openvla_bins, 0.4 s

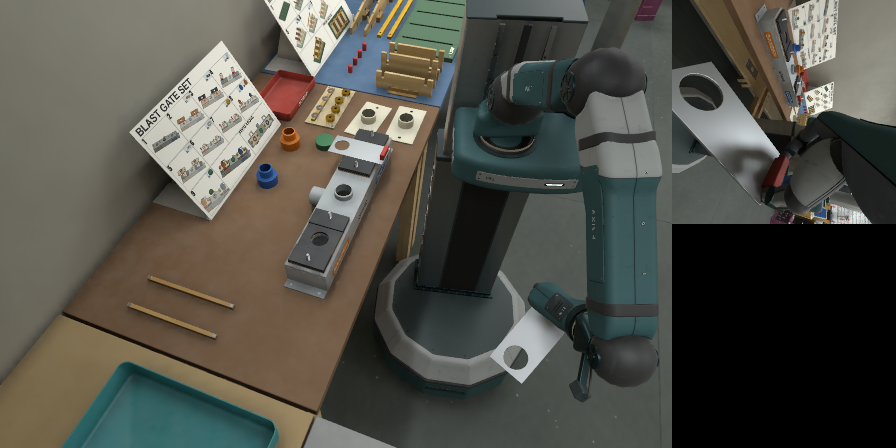R 394 141 847, 54 11 84, -66 -56 50, 24, tips 14 19 124, 14 72 126, 7 45 63. Base. Camera 1801, -4 -63 -78

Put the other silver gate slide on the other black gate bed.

128 128 128 128 128 128 24 128 128 128 128 128 128 128 128 128 108 128 128
